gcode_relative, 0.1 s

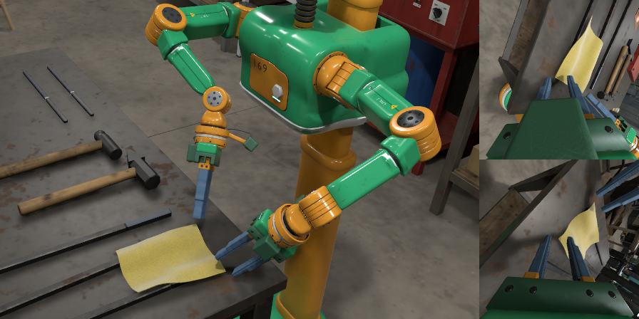R 367 115 33, 43 44 -79, 55 56 62, 32. L 395 268 38, 34 -51 -79, 45 -65 62, 33. Camera 881 899 807, -50 -65 -56, -82 57 7

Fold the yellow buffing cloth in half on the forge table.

T1 G91 G1 X2.0 Y0.1 Z-1.4
T2 G91 G1 X1.0 Y-0.4 Z-1.7
